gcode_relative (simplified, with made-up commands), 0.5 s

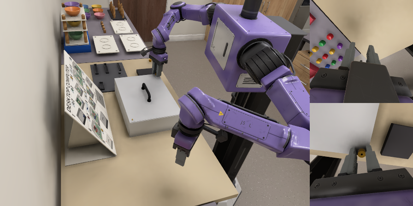R 354 -188 105, 0 0 -100, 53 -85 0, 24. L 340 421 173, 0 0 -100, -57 -82 0, 30. Base. Camera 515 856 740, -12 -77 -62, -99 9 8

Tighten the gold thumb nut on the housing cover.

T1 G91 G1 X-0.3 Y0.2 Z-0.2 A0.0 B0.0 C-11.8 S0.0
